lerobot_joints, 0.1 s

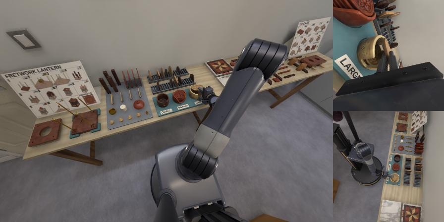R joints 44 48 112 -59 -58 -72, 512 -208 895, 93 11 -34, 34 4 94, 8. Torso joints 474. Base. Head -12 57. Camera 9 138 1486, 53 -11 -84, -20 -98 0
{"j1.pos": 43.7, "j2.pos": 47.6, "j3.pos": 112.2, "j4.pos": -58.6, "j5.pos": -58.3, "j6.pos": -71.9, "grip.pos": 7, "t1.pos": 474.3, "forward.pos": 0.0, "left.pos": 0.0, "turn_left.pos": 0.0, "pan.pos": -11.6, "tilt.pos": 57.3}

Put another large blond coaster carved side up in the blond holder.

{"j1.pos": 43.6, "j2.pos": 48.3, "j3.pos": 112.2, "j4.pos": -58.1, "j5.pos": -58.7, "j6.pos": -72.7, "grip.pos": 0, "t1.pos": 474.3, "forward.pos": 0.1, "left.pos": 0.0, "turn_left.pos": 0.0, "pan.pos": -11.6, "tilt.pos": 57.3}
